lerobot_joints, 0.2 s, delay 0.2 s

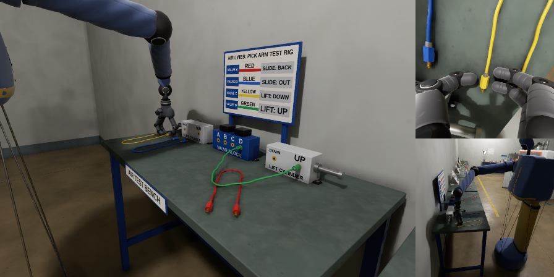R joints 84 -4 -112 61 -68 5 49, 837 181 8, 0 0 -100, -31 95 0, 30, tips 0 -27 159, 15 26 160, -15 26 160. Torso joints 850. Base. Camera 201 -1026 336, 60 76 -25, 79 -62 0
{"j1.pos": 84.1, "j2.pos": -4.0, "j3.pos": -111.8, "j4.pos": 61.1, "j5.pos": -68.1, "j6.pos": 4.6, "j7.pos": 49.4, "grip.pos": 20, "thumb_x.pos": 0.0, "thumb_y.pos": -26.7, "thumb_z.pos": 158.8, "index_x.pos": 15.2, "index_y.pos": 25.7, "index_z.pos": 160.0, "middle_x.pos": -15.2, "middle_y.pos": 25.7, "middle_z.pos": 159.9, "t1.pos": 849.6, "forward.pos": 0.0, "left.pos": 0.0, "turn_left.pos": 0.0}

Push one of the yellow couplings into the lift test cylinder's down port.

{"j1.pos": 84.0, "j2.pos": -4.0, "j3.pos": -111.8, "j4.pos": 61.1, "j5.pos": -68.1, "j6.pos": 4.5, "j7.pos": 49.4, "grip.pos": 12, "thumb_x.pos": 0.0, "thumb_y.pos": -21.4, "thumb_z.pos": 158.8, "index_x.pos": 15.2, "index_y.pos": 18.5, "index_z.pos": 160.0, "middle_x.pos": -15.2, "middle_y.pos": 18.4, "middle_z.pos": 159.9, "t1.pos": 849.6, "forward.pos": 0.0, "left.pos": 0.0, "turn_left.pos": 0.0}
